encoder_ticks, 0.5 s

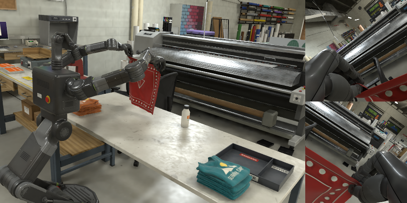R joints 127 49 -109 83 76 -46 47, 660 -279 394, 44 12 -89, 90 -2 44, 0, tips 16 40 124, 22 51 126, 4 49 126, -13 47 122, -27 49 109. L joints 114 12 -83 74 39 -76 68, 669 19 450, 60 5 -80, -80 -6 -60, 0, tips 12 -39 124, 21 -48 125, 3 -51 126, -13 -47 122, -28 -49 109. Torso joints 278. Base. Camera -858 -1490 778, 73 60 -31, 65 -76 6
3497,2602,811,2992,2913,1530,2581,0,16,40,124,22,51,126,4,49,126,-13,47,122,-27,49,109,3348,2189,1100,2887,2496,1186,2823,0,12,-39,124,21,-48,125,3,-51,126,-13,-47,122,-28,-49,109,278,0,0,2048

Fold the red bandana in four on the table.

3499,2585,802,2962,2817,1539,2586,0,18,68,111,19,32,117,5,39,120,-13,48,122,-28,50,109,3304,2197,1104,2886,2505,1247,2799,0,18,-68,111,19,-33,118,5,-41,121,-13,-47,122,-28,-49,109,280,0,0,2048
